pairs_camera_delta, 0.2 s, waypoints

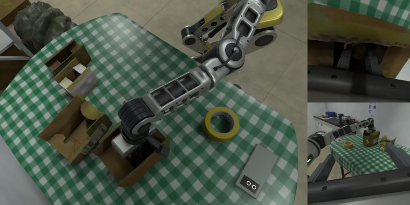R 1 -679 675, 12 94 -33, -98 5 -21, 110. L -62 142 618, -11 54 83, -73 53 -44, 29. Camera 718, -6 -39 -92

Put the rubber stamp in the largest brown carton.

L: position x=-1 y=+4 z=+8 rotation rx=-0.1 ry=+0.0 rz=+0.1 grip=-10
